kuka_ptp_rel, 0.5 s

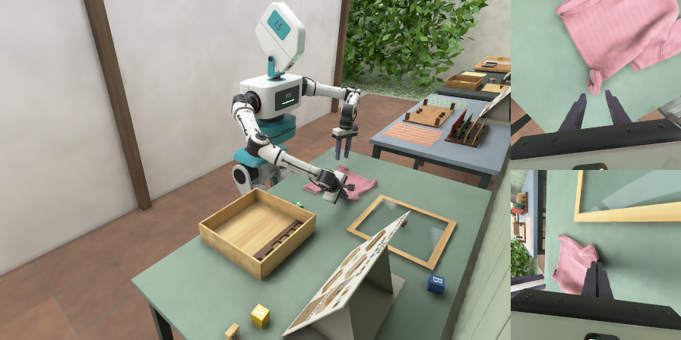R joints 73 36 -94 57 135 -59 1, 577 -127 29, 3 72 -69, 1 -69 -72, 2. L joints 78 41 -85 112 81 -90 46, 409 152 74, 0 0 -100, -42 -91 0, 46. Torso joints 359. Base. Camera 1051 -1226 801, -60 64 -48, 74 67 -3

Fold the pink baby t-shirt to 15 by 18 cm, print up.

R: PTP_REL {A1 0.01, A2 0.02, A3 -0.01, A4 0.07, A5 -0.02, A6 0.03, A7 0.03}
R: GRIP(0.0)
L: PTP_REL {A1 -4.72, A2 0.25, A3 -2.93, A4 -0.66, A5 -5.80, A6 4.26, A7 -3.59}
